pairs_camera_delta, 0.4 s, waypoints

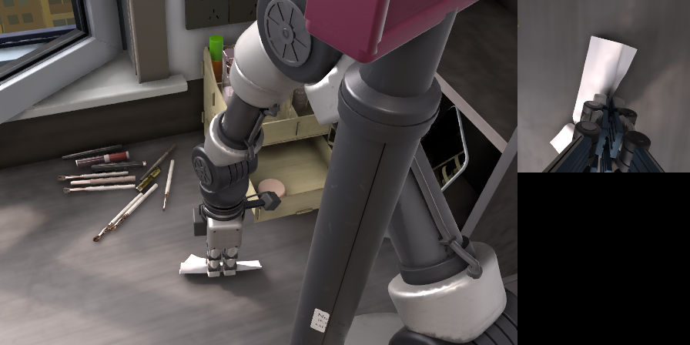R -66 162 960, -7 70 71, 15 71 -69, 2. Camera 845, 7 -70 -71

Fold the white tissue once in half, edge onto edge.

position x=+2 y=+10 z=-1 rotation rx=-0.1 ry=+0.2 rz=-0.1 grip=+20
